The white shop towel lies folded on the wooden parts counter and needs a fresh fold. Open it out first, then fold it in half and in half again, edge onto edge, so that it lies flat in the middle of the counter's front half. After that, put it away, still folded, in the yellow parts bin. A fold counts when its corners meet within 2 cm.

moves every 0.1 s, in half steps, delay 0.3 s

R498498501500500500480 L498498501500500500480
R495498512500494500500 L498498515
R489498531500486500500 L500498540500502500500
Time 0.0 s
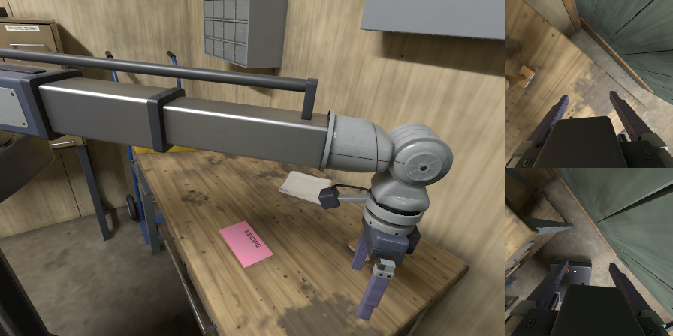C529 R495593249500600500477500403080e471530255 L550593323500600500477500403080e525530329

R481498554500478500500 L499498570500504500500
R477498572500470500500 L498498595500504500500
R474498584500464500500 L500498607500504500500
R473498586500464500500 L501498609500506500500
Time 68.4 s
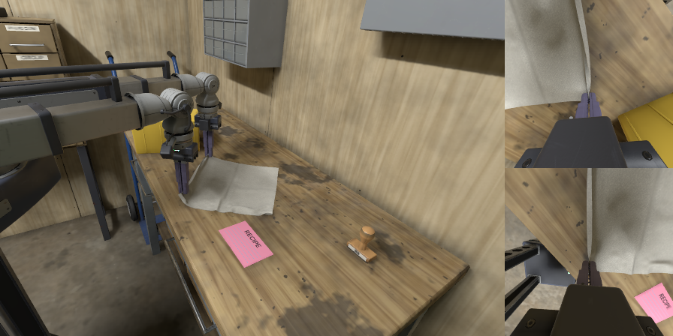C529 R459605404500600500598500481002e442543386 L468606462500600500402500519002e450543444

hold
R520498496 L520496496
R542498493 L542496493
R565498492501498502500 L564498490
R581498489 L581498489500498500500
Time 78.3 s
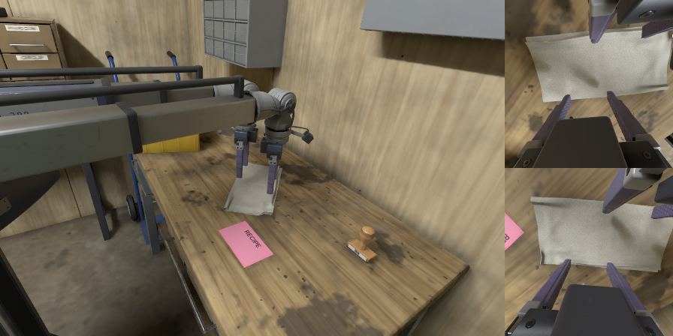C529 R521605417500600500519500598070e501542401 L498605437500600499480499402070e476542425

R499512498e503514501 L499510498e502514499
R499524498e503526501 L499524498e500526500
R499526498e503530501 L499526498e500530500
R497516499e503518501 L499516498e500518500
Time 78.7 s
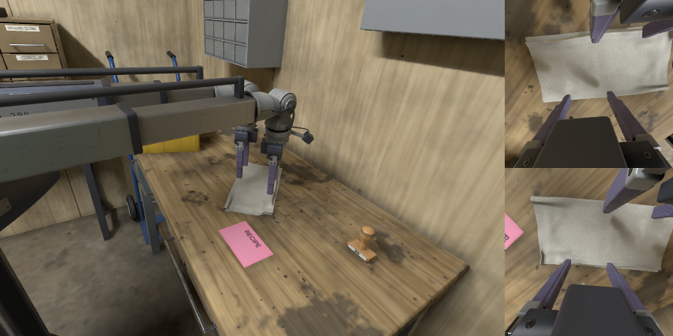C529 R521606417500600500519500598070e501543401 L498606437500600499480499402070e476543425

hold
hold
hold
hold
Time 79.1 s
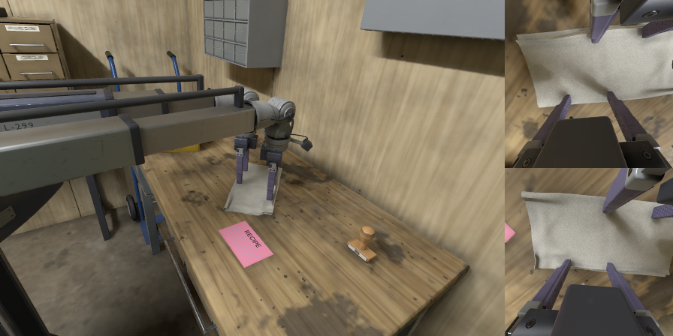C529 R521611417500600500519500598070e501548401 L498611437500600499480499402070e476548425

hold
R499498498 L497498499
R499500498 L497500499
R499504498 L499502498
R499504498 L500504500
R499504498 L499504498
R499504498 L499504498
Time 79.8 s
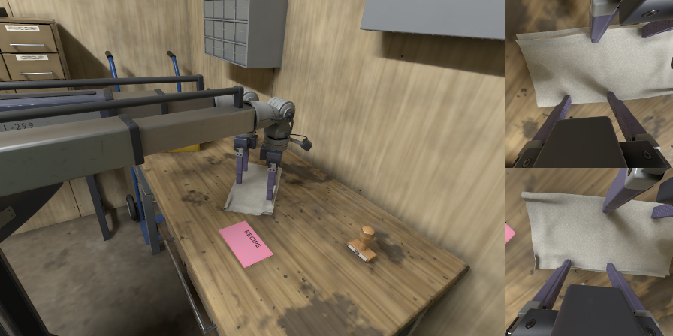C529 R521611417500600500519500598070e501548401 L498611437500600499480499402070e476548425

R499502498 L499502498
hold
L499496498
hold
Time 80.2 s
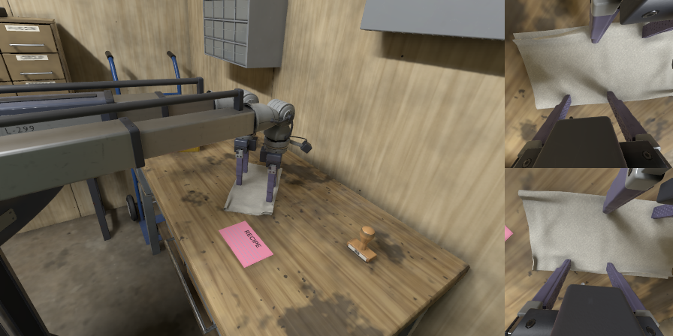C529 R521612417500600500519500598070e501549401 L498612437500600499480499402070e476549425

R499496498
hold
hold
hold
R485498498500510500500 L493498504500510500500
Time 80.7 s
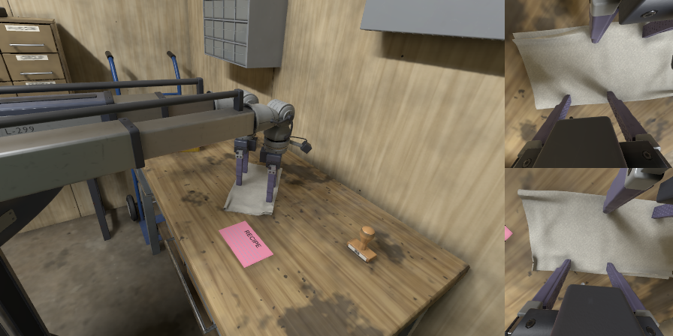C529 R521612417500600500519500598070e501550401 L498612437500600499480499402070e476550425

R470498499500520500500 L485498513500520500500
R454496500500530500500 L479496519502530499500
R445496498501536502500 L476496522502536499500
R438498496503540501500 L475498520500538500500
R437498494502542499500 L476498516500540500500
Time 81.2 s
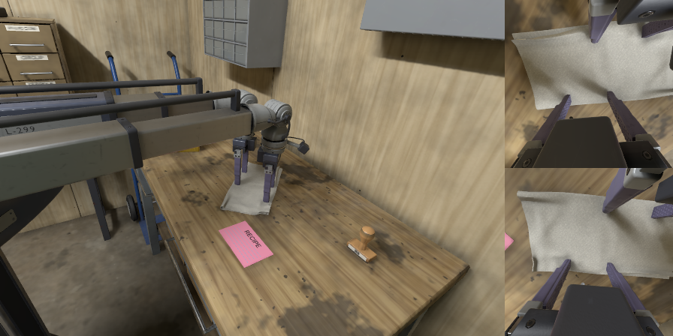C529 R518612416500600500526500596070e498550401 L497612438500600499473499404070e475550426

R439496494500542500500 L479496513500542500500
R441498493501542502500 L482496510500540500500
R445498490501542502500 L486498502500540500500
R446498488500540500500 L488498495502540499500
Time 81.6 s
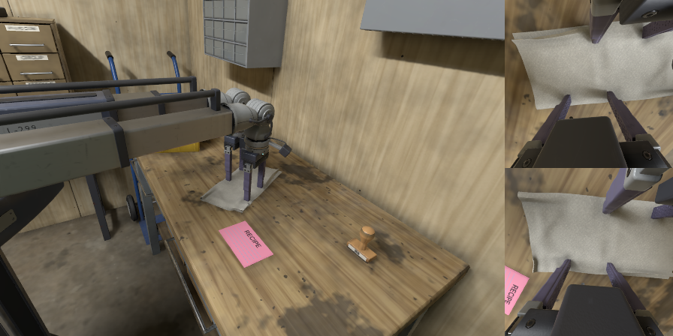C529 R506612416501600500552499585070e487550399 L492612442500600500448500415070e470550429

R449498485500540500500 L491496492502540499500
R451498484500540500500 L493498490500542500500
R450498482501542502500 L495498485501542502500
R453498483501540502500 L496498480500540500500
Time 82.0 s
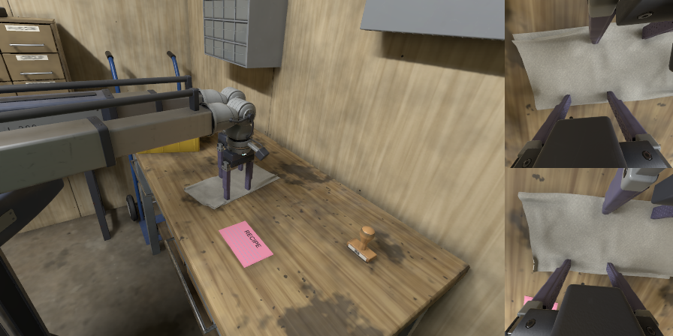C529 R494612414500600500576500566070e476549397 L489612443500600500425500434070e467549430

R464498484500534500500 L498496480500532500500
R473498488500524500500 L499498484500524500500
R485498492500512500500 L499498490500514500500
R494498495500504500500
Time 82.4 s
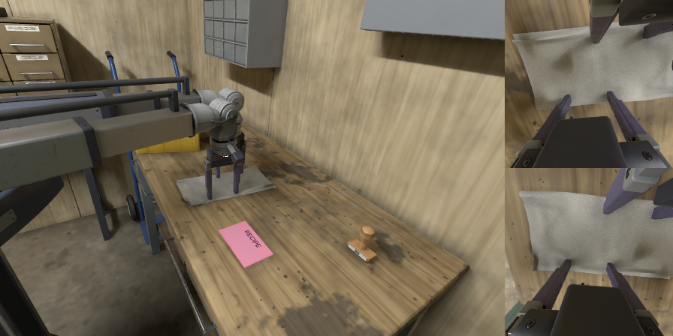C529 R484612411500600500592500540070e466549393 L488612441500600500408500460070e466549427

hold
hold
hold
hold
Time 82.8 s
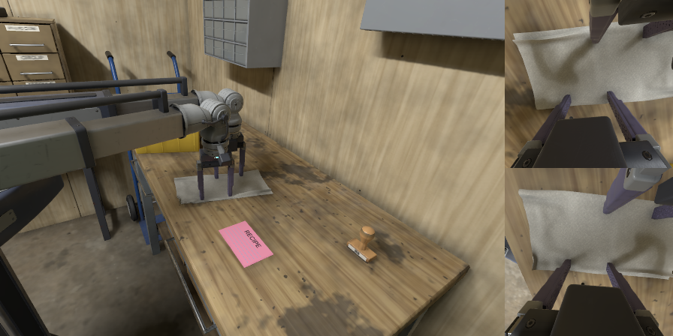C529 R480612409500600500596500529070e462550392 L487612439500600500404500471070e466550426

L501496497
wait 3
R502492499 L499492498
R502480499e502482499 L499480498e500482500
R499466498e502468499 L499466498e500468500
R499462498e499464498 L499460498e500464500
R499470498e502472499 L499470498e500472500
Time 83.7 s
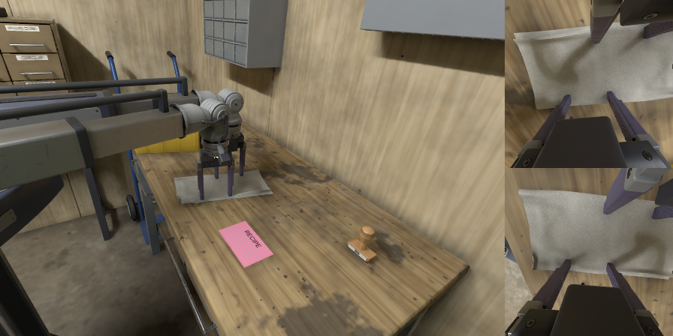C529 R481612409500600500596500529070e462549392 L488612439500600500404500471070e466549426

hold
hold
hold
hold
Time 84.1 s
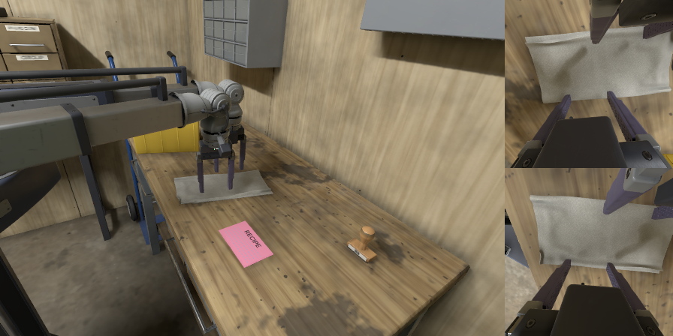C529 R481606409500600500596500529070e462543392 L488606439500600500404500471070e466543425

R518496505500500500460 L511496503500500500460
R542496512 L525496507
R565498521 L541498510
R581498525 L550498514
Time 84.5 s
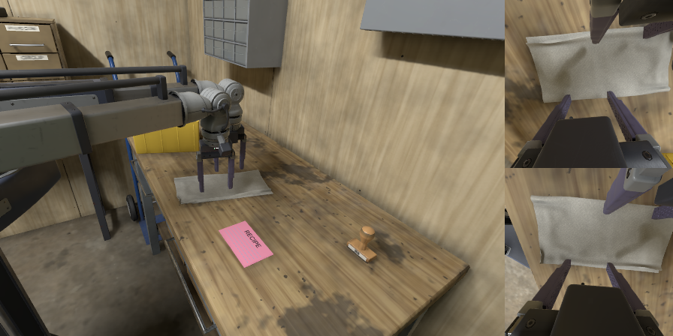C529 R481606409500600500596500529070e462543392 L488606439500600500404500471070e466543425

R588498527 L553498517
R586498527 L553498515502498499500
R586498527 L553498515
R583498524 L551498515
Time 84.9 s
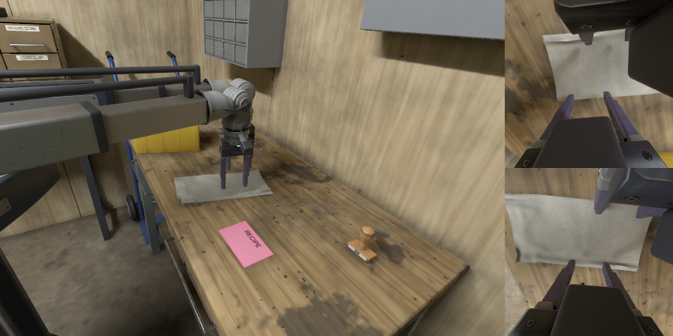C529 R496606414500600500596500529048e475543397 L497606442500600500404500471052e474543428

R567498521 L542496514
R551496515 L532496509
R527496506 L516496503
R508496500502498499500
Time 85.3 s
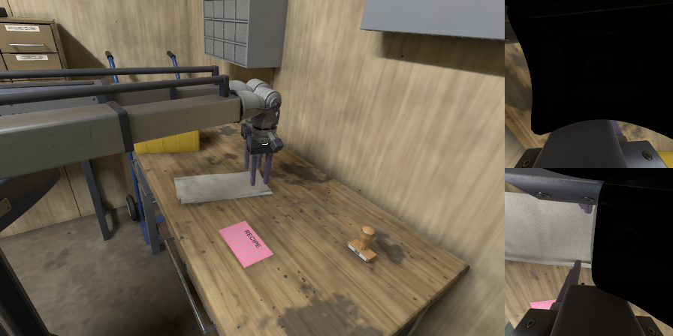C529 R513606420500600500596500529030e492543403 L508606445500600500405500470030e485543432

hold
hold
hold
R500506500e499510503 L499506498e501510502
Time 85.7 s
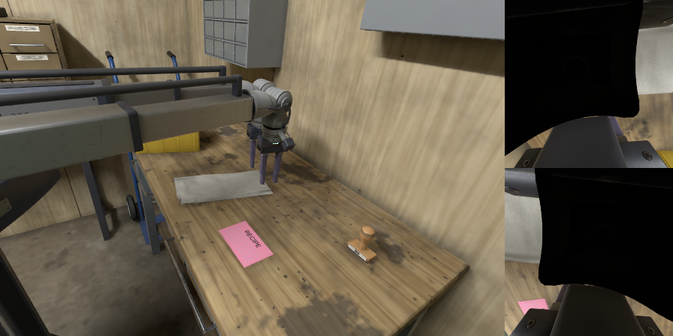C529 R519606422500600501595500530030e499543406 L511606446500600500405500470030e489543434

R500518500e501522502 L499518498e503522501
R499526498e501528502 L499526498e503528501
R499518498e498522501 L499518498e503522501
hold
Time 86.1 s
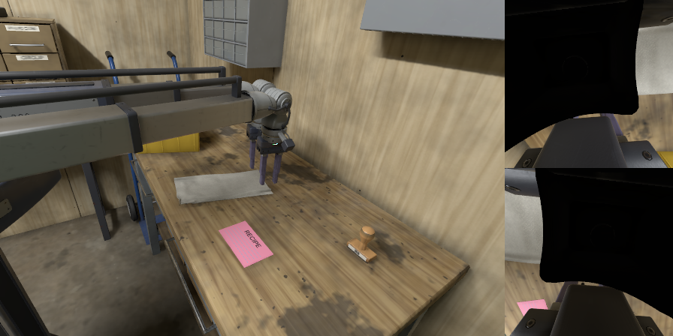C529 R519607422500600501595500530030e499543405 L511607446500600500405500470030e489543433

hold
R497496499
hold
hold
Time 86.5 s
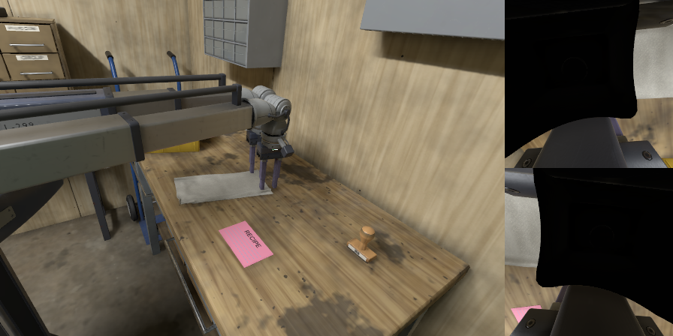C529 R519611422500600501595500530030e499548406 L511611446500600500405500470030e489548433

R499498498
R499500498 L497500499
R499502498 L497502499
R499504498 L499504498
R499504498 L500504500
R499504498 L499504498
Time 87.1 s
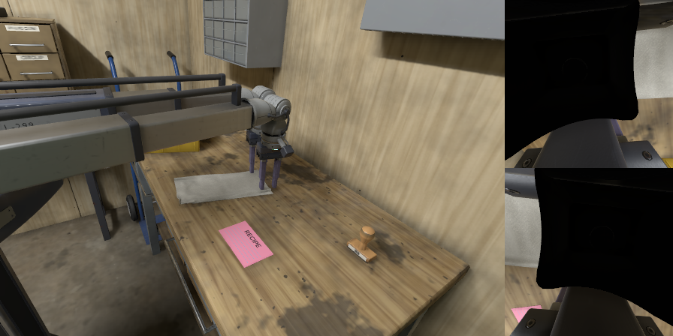C529 R519611422500600501595500530030e499548406 L511611446500600500405500470030e489548433

R499502498 L499502498
R499500498 L499500498
hold
hold
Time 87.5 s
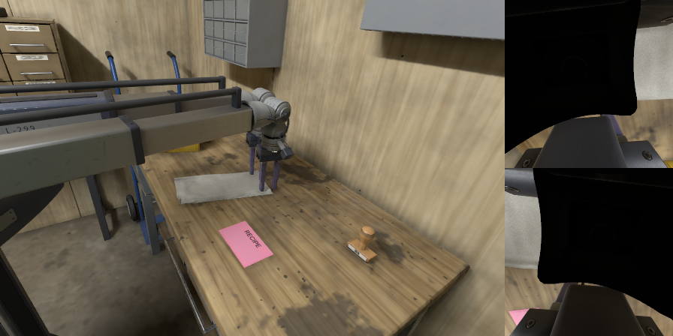C529 R519612422500600501595500530030e499549406 L511612446500600500405500470030e489549434

hold
R499500498 L499500498
hold
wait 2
R497500497500500500471 L497500499500500500470
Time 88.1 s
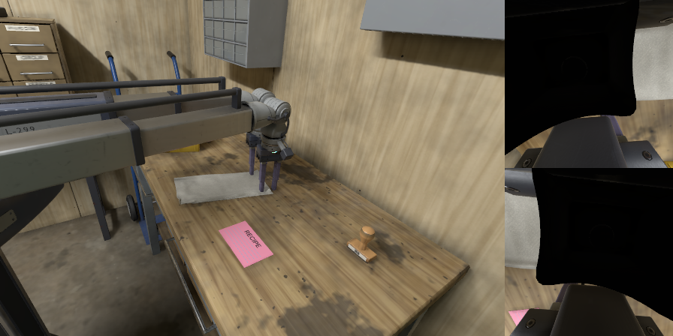C529 R519613422500600500595500530029e499550406 L511613446500600500405500470030e489550434

R492500496 L492500496
R490500495 L490500495
R488500495 L488500495
R491500497 L491500497
R495500497501500497500 L495500497
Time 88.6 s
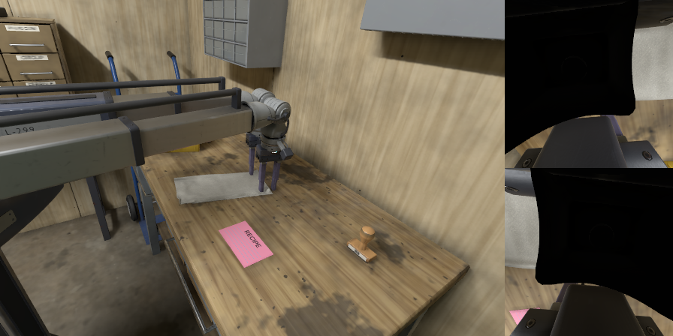C529 R518613422499600500595501530029e499550406 L510613446500600500405500470030e489550434

L497500499
hold
hold
hold
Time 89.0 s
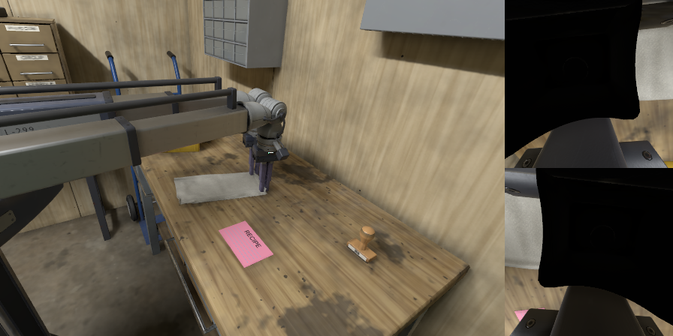C529 R516613421500600500595500530003e497550405 L508613445500600500405500470006e487550433

R499492498e497492499 L502490499e499492498
R500476500e497476499 L502476499e499476498
R499462498e499464498 L499462498e500464500
R499458496e500462500 L497458497e500462500
R499470496e500474500 L497470499e500474500
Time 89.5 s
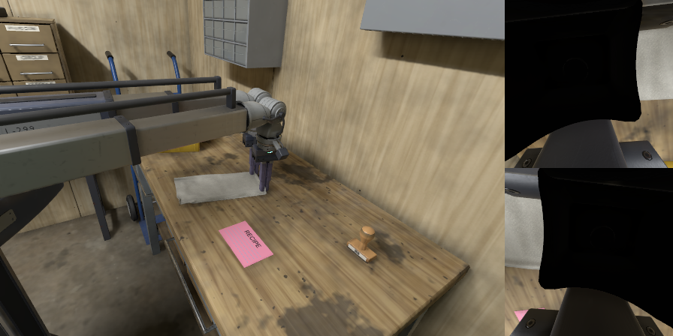C529 R516612421500600500595500530003e496550405 L508612445500600500405500470005e486550433

hold
hold
hold
hold
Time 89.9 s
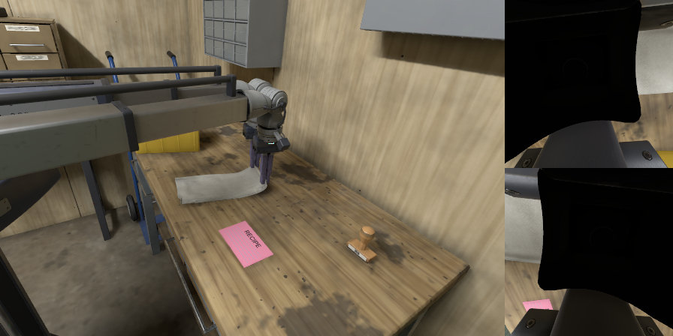C529 R516605421500600500595500530003e496543405 L508605445500600500405500470005e486543432

R481496491 L481496491
R460496485 L458496486
R436496478 L435496479500498500500
R423496476500498500500 L423496474
R416496474 L416496472500498500500
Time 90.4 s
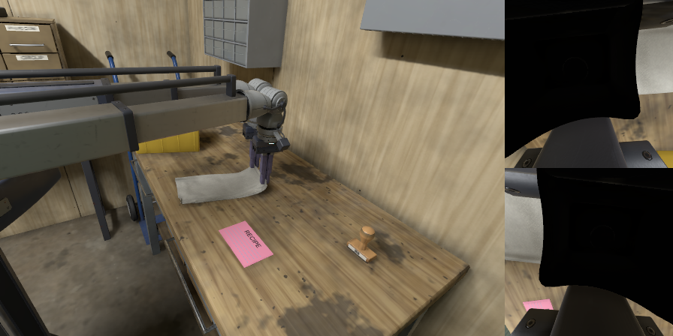C529 R515606421500600500595500530003e495543404 L507606445500600500405500470005e485543432

R416496474500498500500 L414496473500498500500
R418498471500498500500 L414498473
R418498473 L416498474500498500500
R416496474498498501500 L418496471500496500500
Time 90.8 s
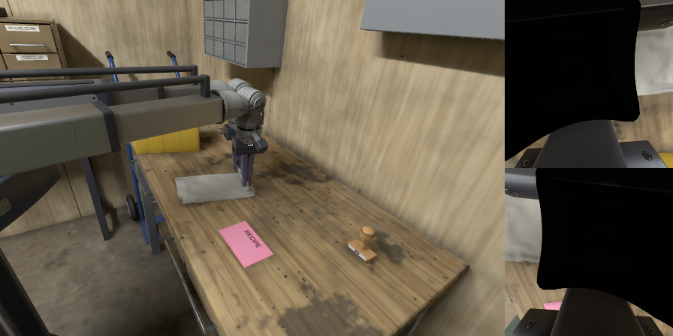C529 R500606416500600501595500531003e481543399 L492606440500600500405500469005e470543427

R416496474 L416496472
R416498472501498502500 L416498472501498502500
R421498475 L420498473
R435498479500498500500 L432498477
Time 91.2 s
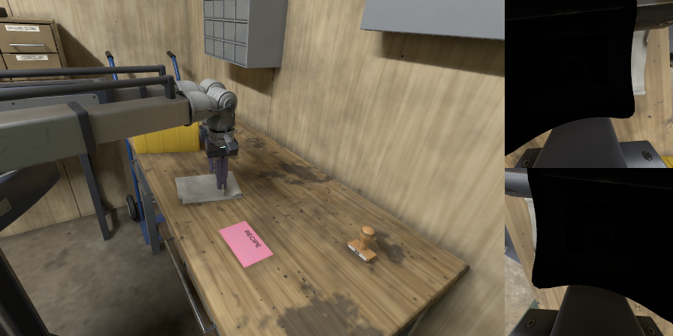C529 R482606411500600500595500532003e464543393 L474606435501600500406501467005e452543421

R450498482 L448498483500498500500
R474498489 L474498491
L492498496
hold
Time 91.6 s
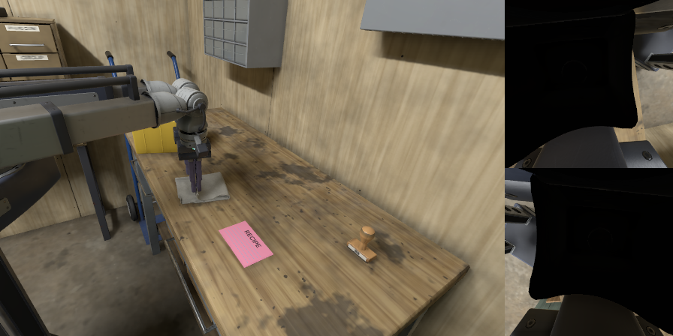C529 R466605406500600500594500533003e448543387 L457605429500600500406500466005e437543415

hold
hold
hold
hold
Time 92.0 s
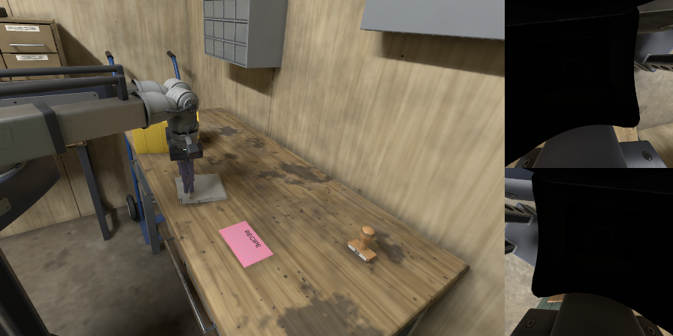C529 R462605405500600500594500534003e445543386 L454605428500600500406500466005e433543413

hold
L499498498
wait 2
R501502497 L499502498
R501510497e502514499 L499510498e500514500
R499518498e500520500 L499518498e500520500
R499516498e500518500 L500516500e500518500
hold
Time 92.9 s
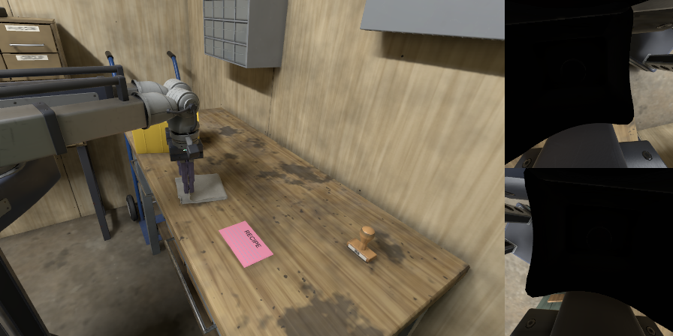C529 R462606405500600500594500534003e445543386 L453606428500600500406500466005e433543413

hold
hold
R499498498500500500527 L501498497500500500525
hold
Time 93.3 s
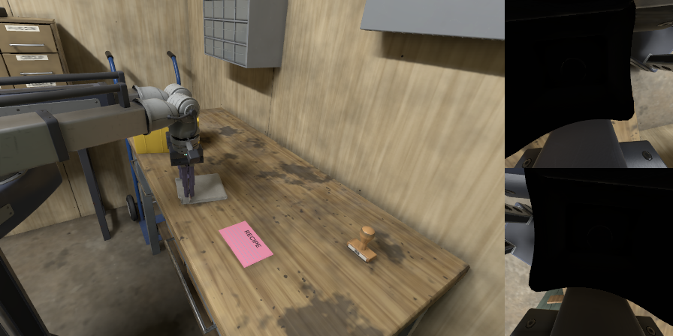C529 R462609405500600500594500534003e445546386 L453609428500600500406500466005e433546413

L499498498
hold
hold
hold
hold
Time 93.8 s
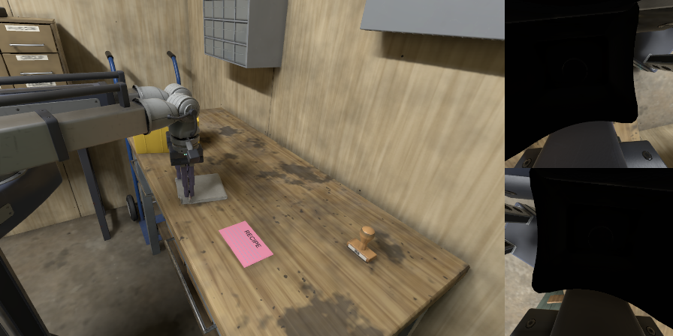C529 R462609405500600500594500534006e445546386 L454609428500600500406500466025e433546413

hold
hold
R499498496 L497498497
R494498494499500503500 L492498496501500502500
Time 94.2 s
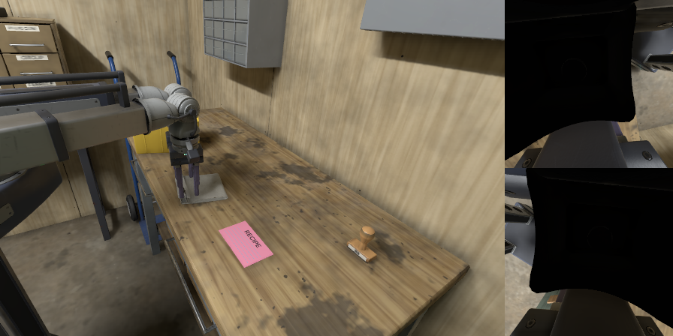C529 R462609405500600500594500534030e445546386 L453609428500600500406500466030e433546413

R485498492499500504500 L486498494499500504500
R478498490498500507500 L478498490498500507500
R472498486497498509500 L471498488497500509500
R470496484497498509500 L469496489497500511500
R471496486497500509500 L472496490497500511500
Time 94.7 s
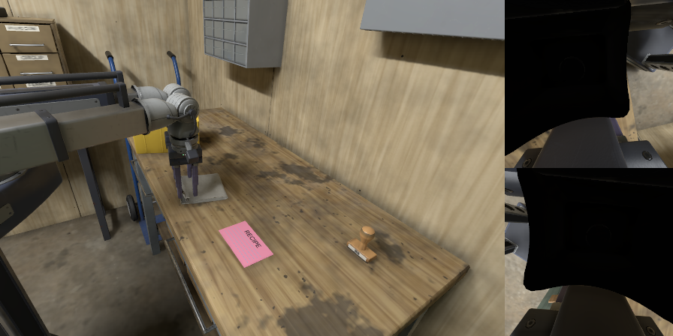C529 R461609404498600499594502534030e445546386 L452609428499600500406499466030e433546413

R476496489498500507500 L479496492498500507500
R487498493499500504500
hold
hold
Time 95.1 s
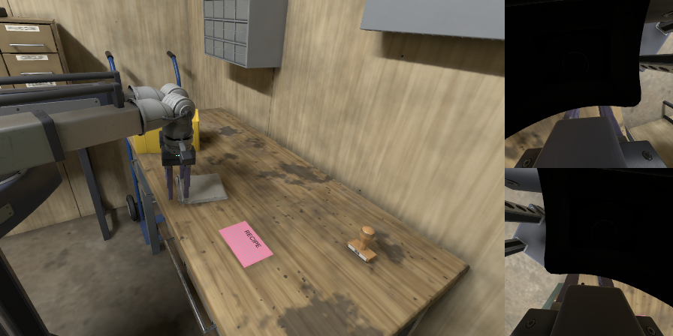C529 R455609401492600497594509534030e443546385 L446609426491600497406491466030e431546412

hold
hold
R494496495499500503500 L494496495499500503500
R490496495497500505500 L487496493497500505500
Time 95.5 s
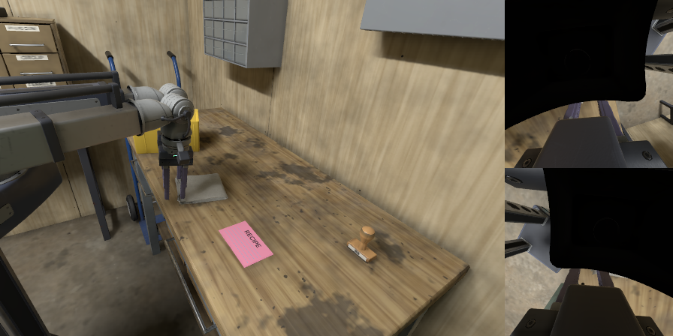C529 R453609401490599497593511534030e442546384 L445609426490599497407490466030e431546412

L490496495497500505500
R497498497
hold
hold
hold
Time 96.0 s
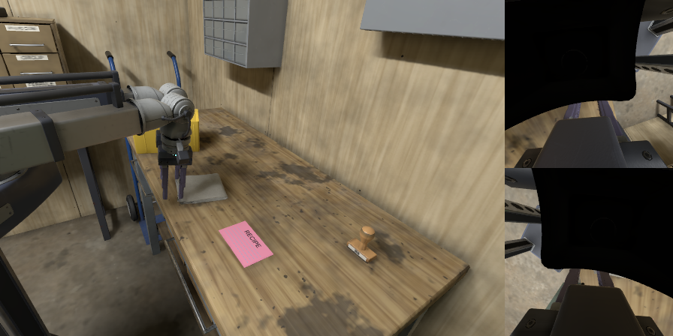C529 R452608400488599495593513534030e443546385 L443608425488599495407487466030e431546413

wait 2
R499500498 L499500498
R499504498 L499502498
R499506498 L499504498
R499506498 L501506497
R499506498 L501506497
